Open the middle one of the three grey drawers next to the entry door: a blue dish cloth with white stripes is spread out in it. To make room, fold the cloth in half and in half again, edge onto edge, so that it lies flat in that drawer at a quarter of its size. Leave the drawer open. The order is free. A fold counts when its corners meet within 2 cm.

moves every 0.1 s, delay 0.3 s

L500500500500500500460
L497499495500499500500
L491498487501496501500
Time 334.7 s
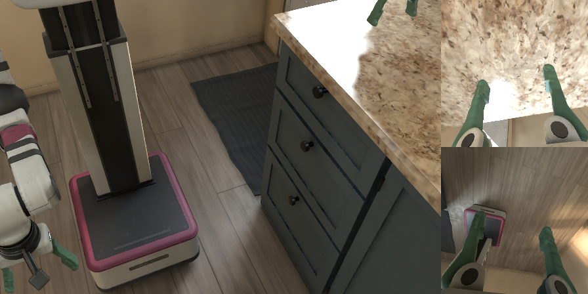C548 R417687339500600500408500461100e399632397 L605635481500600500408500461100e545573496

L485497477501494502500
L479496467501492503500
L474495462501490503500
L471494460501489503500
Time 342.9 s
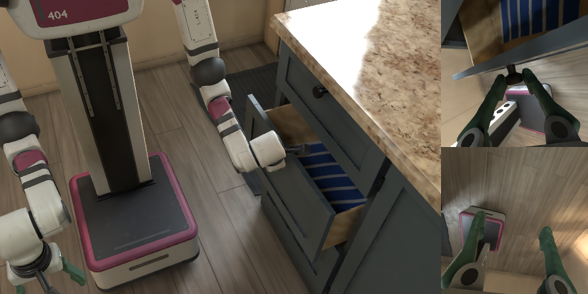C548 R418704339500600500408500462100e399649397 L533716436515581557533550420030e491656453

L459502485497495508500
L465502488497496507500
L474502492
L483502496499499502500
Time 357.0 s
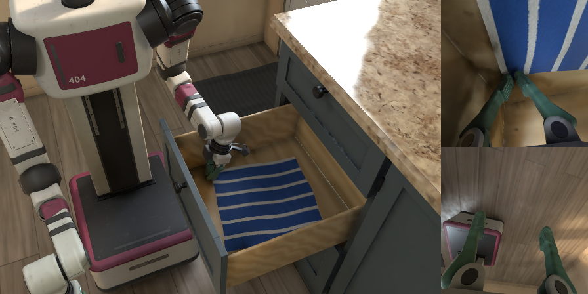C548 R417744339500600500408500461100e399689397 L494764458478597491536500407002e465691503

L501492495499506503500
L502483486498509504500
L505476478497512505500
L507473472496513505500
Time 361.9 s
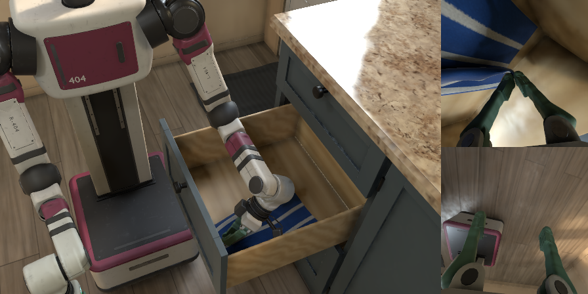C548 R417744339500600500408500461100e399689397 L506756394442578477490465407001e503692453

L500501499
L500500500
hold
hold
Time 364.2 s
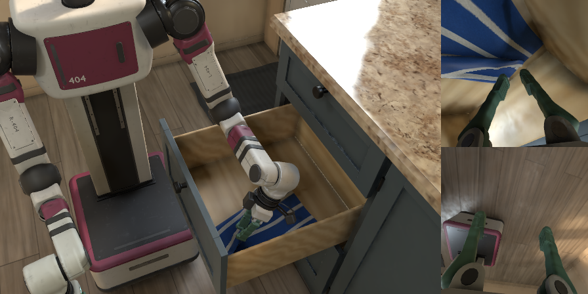C548 R417744339500600500408500461100e399688397 L517747399459589481498478402022e505693461

L526497545508489490500
L526498546507489490500
L526499547507489489500
L525500547507488489500
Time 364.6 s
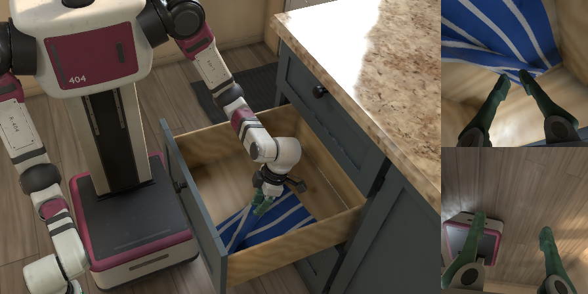C548 R417744339500600500408500461100e399688397 L530743419480597489514491401018e508691479

L523500544506489490500
L521499539505491491500
L516500530504493492500
L511500520503495495500
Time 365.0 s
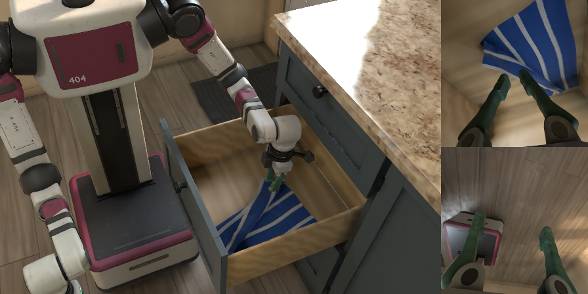C548 R417744339500600500408500461100e399688397 L542743439497600496530497405018e511686495

L505500510502497497500
L502500503
hold
hold
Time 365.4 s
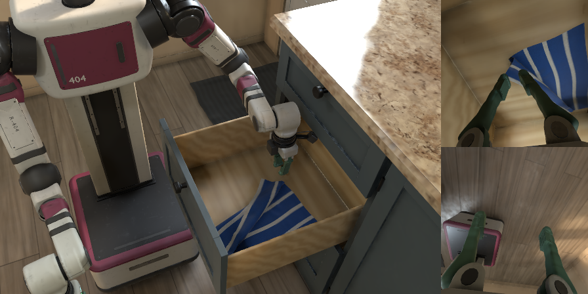C548 R417744339500600500408500461100e399688397 L548742451507600502539499408018e511683502

L497503501499497501500
L495508501499494501500
L492513501499490501500
L490516501498486502500
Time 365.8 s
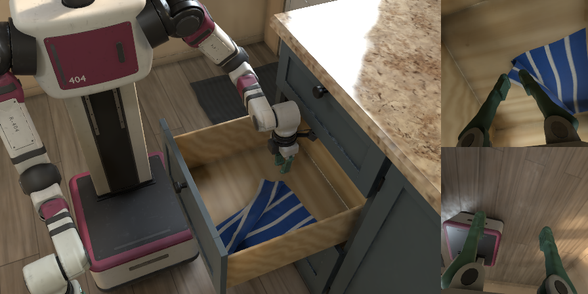C548 R417744339500600500408500461100e399689397 L548743451507600502541499409018e511683502

L489518502498484502500
L489519503499483502500
L490520502499483503500
L491519501498483503500
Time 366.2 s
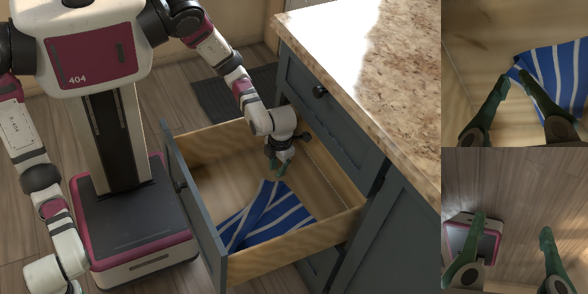C548 R417744339500600500408500461100e399688397 L545749451504600501555498417018e507685501

L493518501498484502500
L495516501499486501500
L498511500500490501500
L499507500500493501500
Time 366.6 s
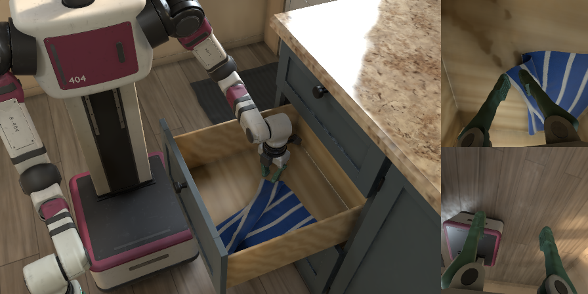C548 R417744339500600500408500461100e399688397 L540759452500600499577499436018e501689499

L499504500
hold
hold
hold
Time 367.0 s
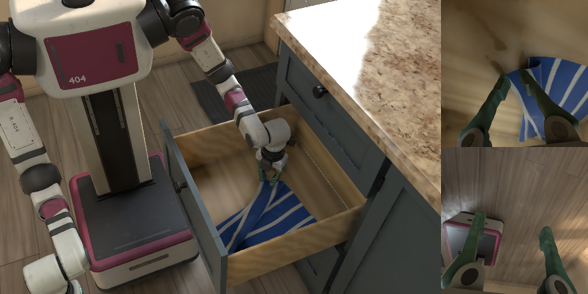C548 R417744339500600500408500461100e399688397 L539762453499600499584500445018e501690497

L500501500
L500503500
L500505500
L500506500
L500506500
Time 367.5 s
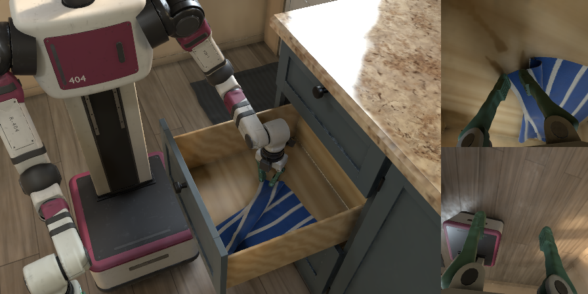C548 R417744339500600500408500461100e399688397 L539763453499600499584500445018e500690497

L500500500
hold
hold
hold
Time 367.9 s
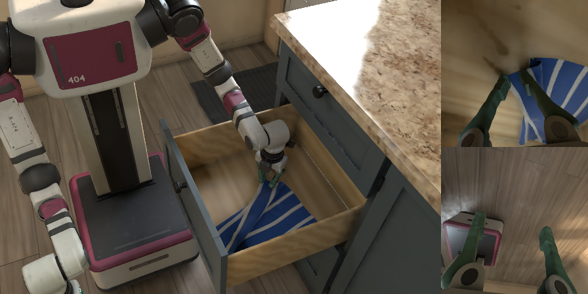C548 R417744339500600500408500461100e399688397 L539764452499600499584500445018e500690497

hold
hold
L500502500
L500503500500500500491
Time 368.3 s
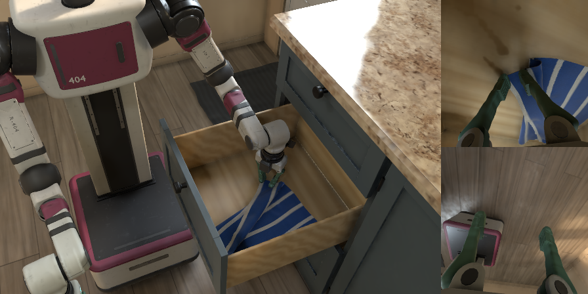C548 R417744339500600500408500461100e399689397 L539764452499600499584500445018e500690497

L503503498500500500491
L507503496500500500491
hold
L502502499500500500494
hold
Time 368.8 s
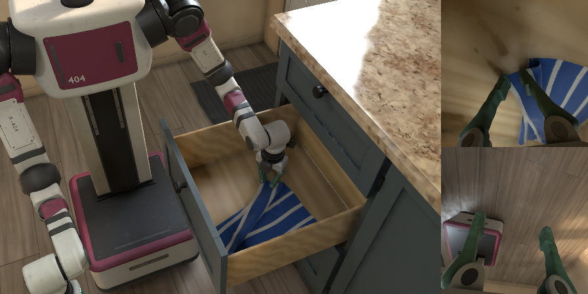C548 R417744339500600500408500461100e399688397 L541764452499600499583500445012e501690495

hold
hold
hold
L503493497499500499500
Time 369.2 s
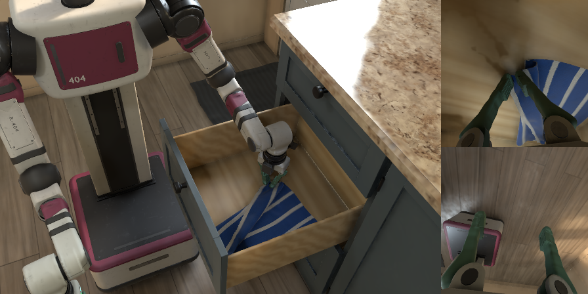C548 R417744339500600500408500461100e399689397 L541764451499600499583500445002e501690495

L507484493499501497500
L512476487499502495500
L516470481499502494500
L519467478499502494500
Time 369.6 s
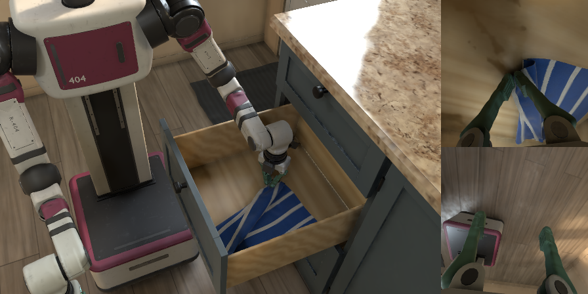C548 R417744339500600500408500461100e399689397 L542762450501600498583498445002e502690495

L520467478499501495500
L522470476499501495500
L523477474499502494500
L523496473498502495500
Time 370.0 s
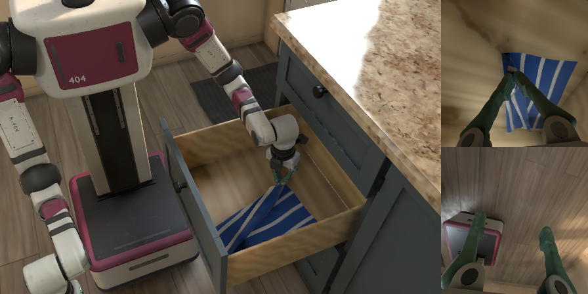C548 R417744339500600500408500461100e399688397 L549749442509599496581490442002e506689494

L523514474498501496500
L522524475498500496500
L520526478499500496500
L514522484499500497500
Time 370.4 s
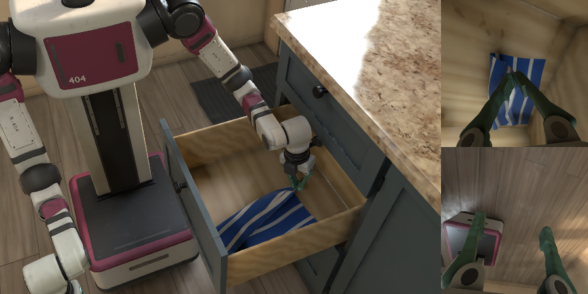C548 R417743339500600500408500461100e399688397 L559743431516598494579483441002e513687486

L508515490499500497500
L503508495
L501503499
hold
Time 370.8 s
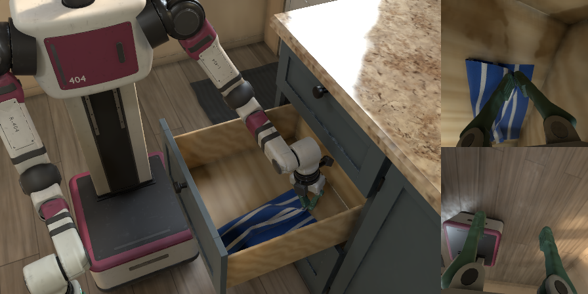C548 R417744339500600500408500461100e399689397 L567753421521598492578479441002e513689470

hold
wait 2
L501504497
L503508494500500499500
L505512490500500498500
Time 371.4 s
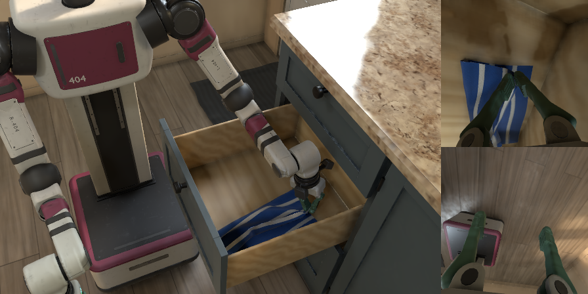C548 R417744339500600500408500461100e399688397 L567754421522597492578478441002e513689469

L506514490500500498500
L505512493500500498500
L503509496500501498500
L502504498
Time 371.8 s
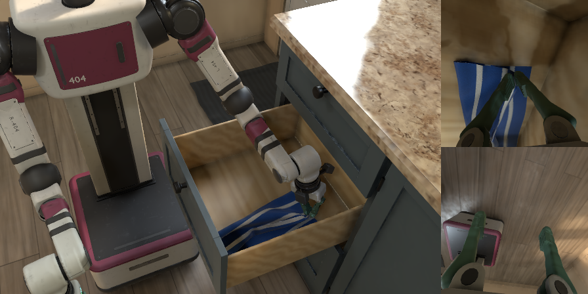C548 R417744339500600500408500461100e399689397 L569758418523597492578477441002e513689462

hold
L500500500
hold
hold
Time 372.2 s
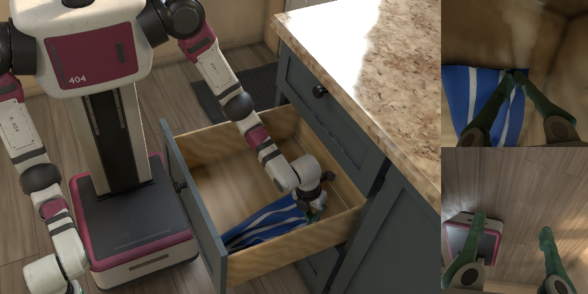C548 R417744339500600500408500461100e399689397 L570762416525597492577475441002e513689459

L500500500501500500516
hold
L500500500500500500500
hold
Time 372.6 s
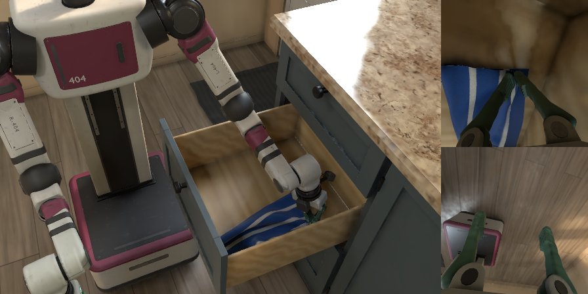C548 R417744339500600500408500461100e399688397 L570762416525597492577475441002e513689459

hold
hold
hold
hold
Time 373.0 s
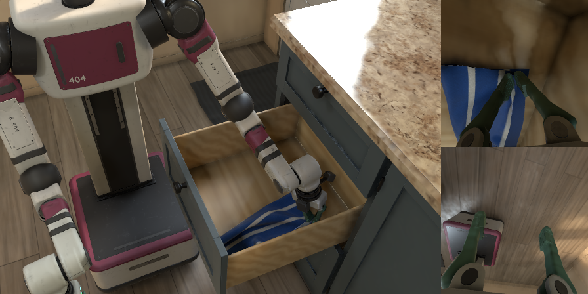C548 R417744339500600500408500461100e399688397 L570762416525597492577476441009e513689459

L502500499
L508500495
L513500492
L515499491500499499500
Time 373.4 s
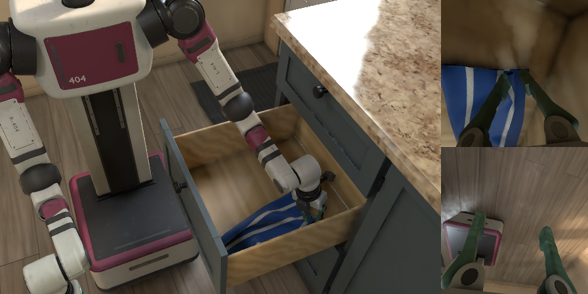C548 R417744339500600500408500461100e399688397 L570762416525597492577476441018e513689459

L515495491501499498500
L512485493502500498500
L504477493
L489480492500503505500
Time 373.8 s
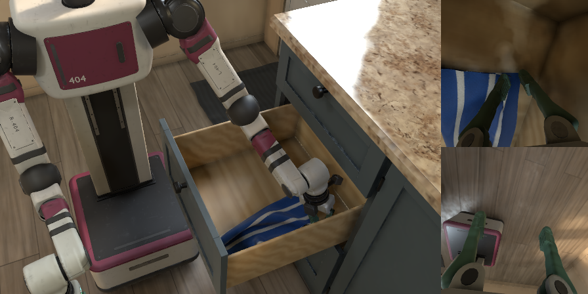C548 R417744339500600500408500461100e399689397 L576762413526596492577475441018e516685452

L475486490499506510500
L466491488499508513500
L460495487498509515500
L459496486497510515500
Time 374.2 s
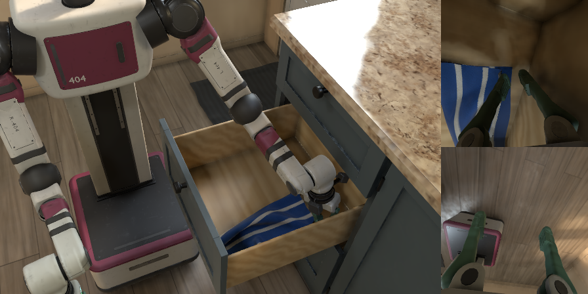C548 R417744339500600500408500461100e399688397 L573753409520598492575479438018e517685453

L459496487497510515500
L459496487497511515500
L458495487496511514500
L458495487495511514500
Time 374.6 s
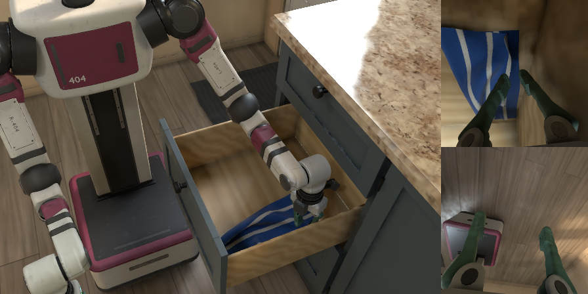C548 R417744339500600500408500461100e399688397 L558751404501599488570491429018e516686455

L458495488495512513500
L458494489495512513500
L459494489494511513500
L463494490494510512500
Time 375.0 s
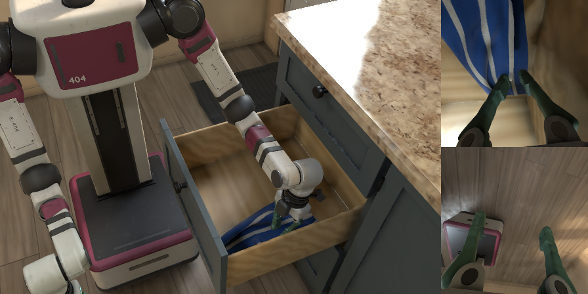C548 R417744339500600500408500461100e399688397 L538748398477596484556500417018e512688455

L468495491495509510500
L477496494496507507500
L485497496497504505500
L493499498
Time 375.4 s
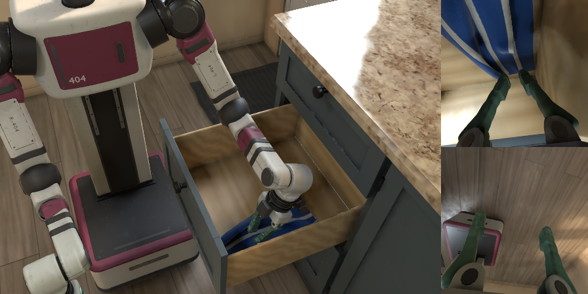C548 R417744339500600500408500461100e399688397 L522746394459589481543501410018e509690454

hold
L500500500
hold
L499501500500501500503
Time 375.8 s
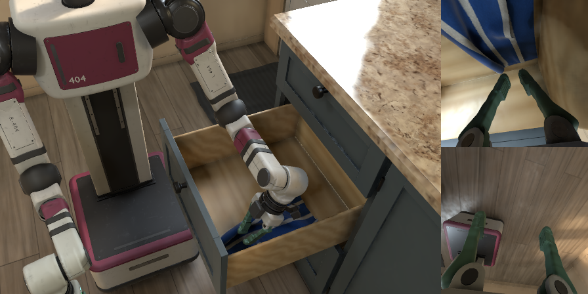C548 R417744339500600500408500461100e399688397 L518745393454587481539500408018e508690454

L495506497
L491512493500502501500
L486518490499503501500
L485522489499504501500
L486522490499504501500
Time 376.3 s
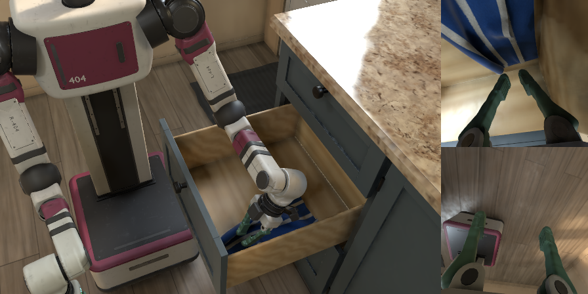C548 R417743339500600500408500461100e399688397 L516747392453587481538501408018e507690453

L489521492499504501500
L493517495
L496512498500501500500
L499506500
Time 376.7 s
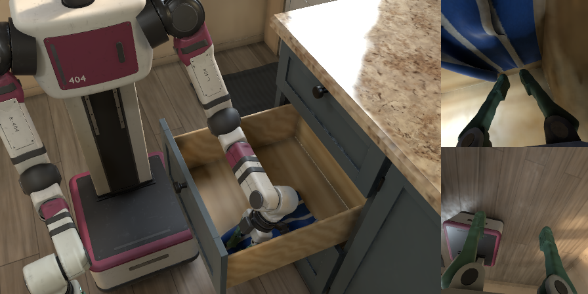C548 R417744339500600500408500461100e399689397 L510757388450585483533500405021e503689445

hold
hold
L500501500
L500503500
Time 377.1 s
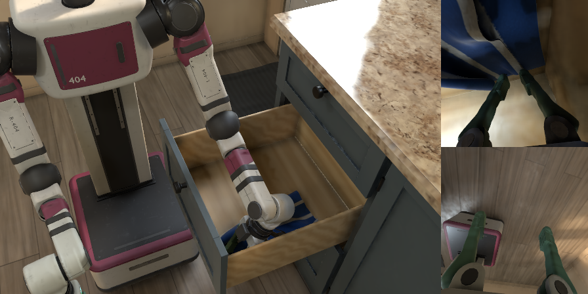C548 R417744339500600500408500461100e399689397 L509761387449585484531500405021e503688440

L500504500
L500505500
L500506500
L500500500
hold
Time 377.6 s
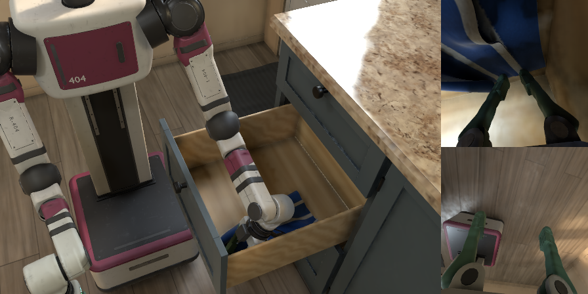C548 R417744339500600500408500461100e399688397 L509762387450585484531500405021e503687439

hold
hold
hold
hold
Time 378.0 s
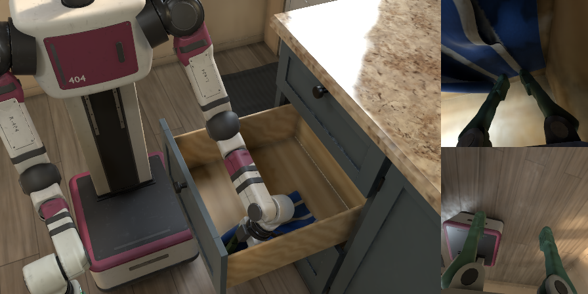C548 R417744339500600500408500461100e399689397 L509762386450585484531500405021e503687439

L500501500
L500502501500501500490
L498502505500501500490
L497502509500500500490
hold
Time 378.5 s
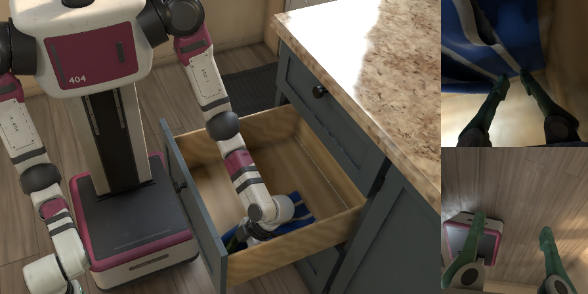C548 R417743339500600500408500461100e399688397 L509762387450585484530500405021e503687439

L499502504500500500490
L499502501500500500493
hold
L500501500
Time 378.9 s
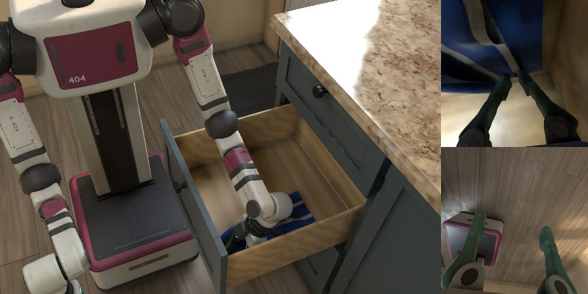C548 R417743339500600500408500461100e399688397 L508763389450585484530500405009e502689442

L500500500500500500495
hold
hold
hold
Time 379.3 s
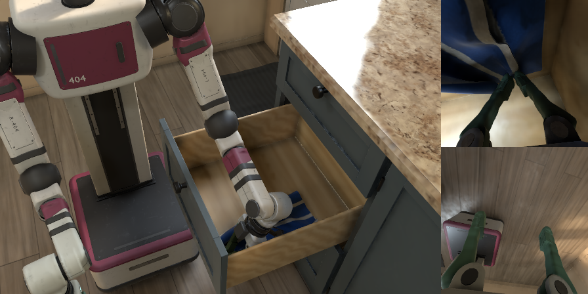C548 R417744339500600500408500461100e399688397 L508763389450585484530500405002e502689442

hold
hold
hold
L500495499
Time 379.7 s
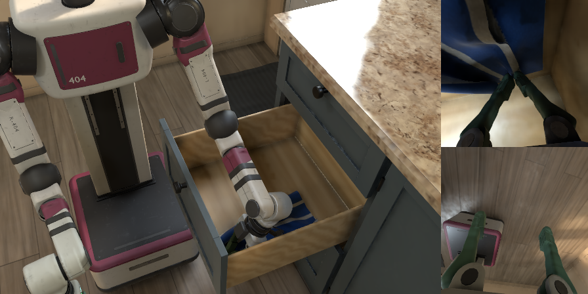C548 R417744339500600500408500461100e399688397 L508763389450585484530500405002e502689443

L501489498
L501489495
L501492493
L501495495
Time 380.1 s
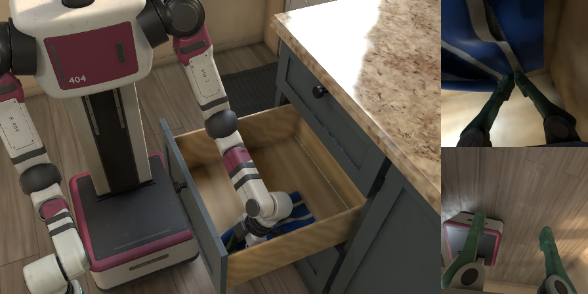C548 R417744339500600500408500461100e399688397 L508761389450585484530500405001e502689443

hold
hold
hold
hold
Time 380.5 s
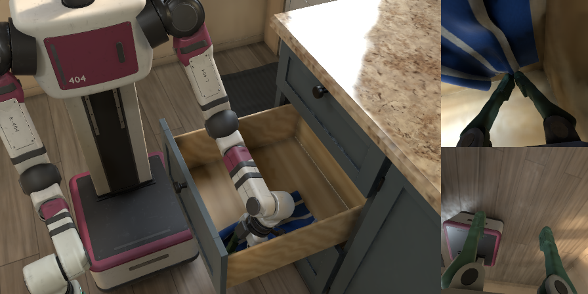C548 R417744339500600500408500461100e399689397 L508758387450585484530500405001e502689442

hold
hold
L501500497498499499500
L502500495496499498500
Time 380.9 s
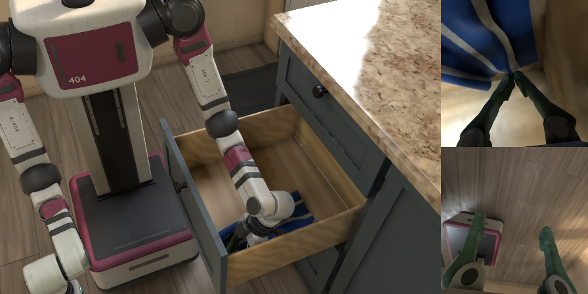C548 R417744339500600500408500461100e399689397 L508758387450585484530500405001e502689443

L503502494493498497500
L504504493490497497500
L503505493490496496500
L502506494491496496500
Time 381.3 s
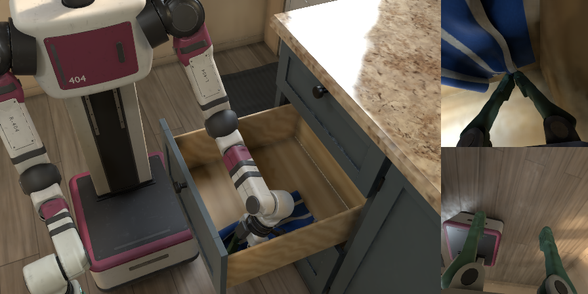C548 R417744339500600500408500461100e399688397 L509758385452585478532493405001e502690444

L501505496492498497500
L501503499495499498500
L500501499497499499500
hold
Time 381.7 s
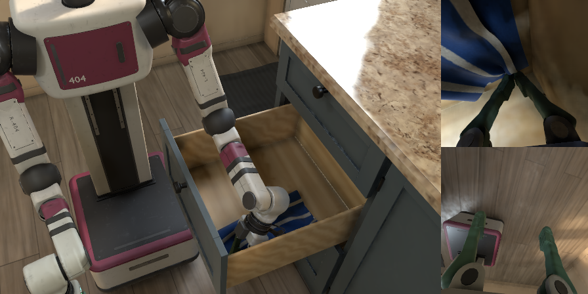C548 R417744339500600500408500461100e399688397 L510761382458583464535479409001e500692449

L500500500
hold
hold
hold
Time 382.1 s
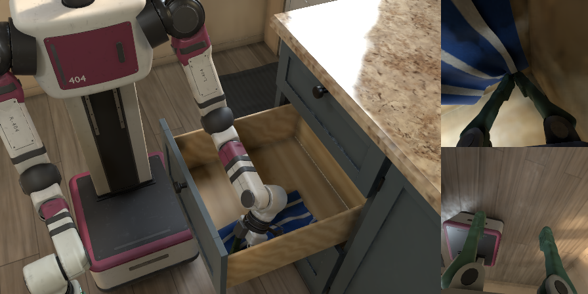C548 R417744339500600500408500461100e399688397 L510761382459583462536476410001e499693450

hold
hold
hold
hold
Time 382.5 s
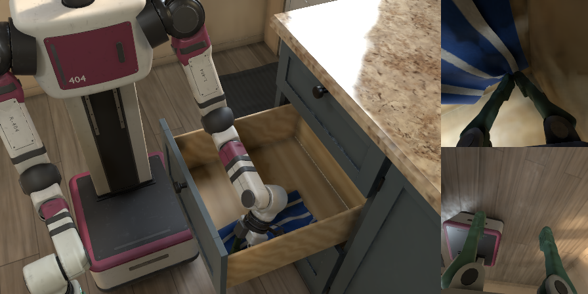C548 R417744339500600500408500461100e399688397 L511761382459583462536476410001e499693450

hold
hold
L500500500500500500517
hold
hold
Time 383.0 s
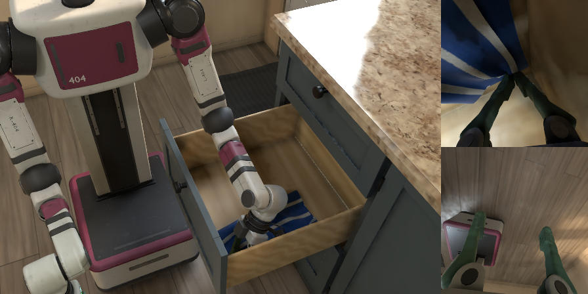C548 R417744339500600500408500461100e399688397 L510761382459583462536476410001e499693450

hold
hold
hold
L500500497
